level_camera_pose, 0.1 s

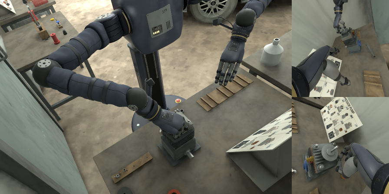R -5 690 433, 0 100 0, 97 0 -24, 2, tips 18 34 106, 19 58 108, 7 44 63, -10 41 57, -21 41 52. L 215 647 667, -14 98 -13, 50 18 85, 96, tips 15 14 122, 21 -109 123, 4 -109 124, -13 -109 121, -28 -107 100. Base. Camera 894, -12 74 66, 99 16 0
R499673358500600500597500476002t500500500i500500500m500500500r500500500l500500500 L554662417486598487550518585096t500500500i500500500m500500500r500500500l500500500 B500500500

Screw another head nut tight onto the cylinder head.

R499673358500600500597500476001t501508495i501491495r500502500 Ll500500499
